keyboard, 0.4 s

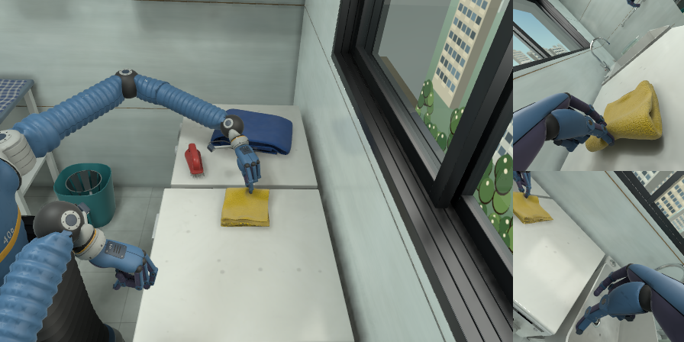R -247 785 553, 0 100 0, 100 0 4, 31, tips 16 8 144, 15 74 142, 6 34 79, -9 31 70. L 20 950 1080, 21 90 -38, -43 43 79, 0, tips 18 -33 144, 21 -53 143, 6 -37 67, -9 -36 58. Camera 996, 3 63 78, 100 -4 0

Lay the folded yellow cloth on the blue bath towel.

R> x1 L> a3 r2 w87 q1
